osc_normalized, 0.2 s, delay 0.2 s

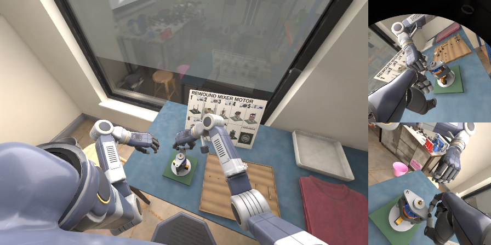R 426 146 134, 0 0 -100, -25 97 0, 4, tips 15 34 105, 21 61 108, 6 45 72, -10 41 64, -22 40 57. L 350 286 154, 10 -18 -98, -46 87 -21, 19, tips 15 -30 125, 21 -64 125, 4 -65 126, -12 -65 122, -28 -67 109. Base. Camera 105 28 764, 60 22 -77, 34 -94 0

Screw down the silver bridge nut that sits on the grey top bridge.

[0.000, 0.000, 0.000, 0.000, 0.000, 0.000, 1.00, 0.026, 0.028, 0.000, -0.022, -0.027, -0.007, 0.000, 0.000, 0.000, 0.000, 0.000, 0.000, 0.000, 0.000, 0.000, 0.000, 0.000, 0.000, 0.000, 0.000, 0.000, 0.60, 0.000, 0.000, 0.000, 0.000, 0.000, 0.000, 0.000, 0.000, 0.000, 0.000, 0.000, 0.000, 0.000, 0.000, 0.000, 0.000, 0.000, 0.000]
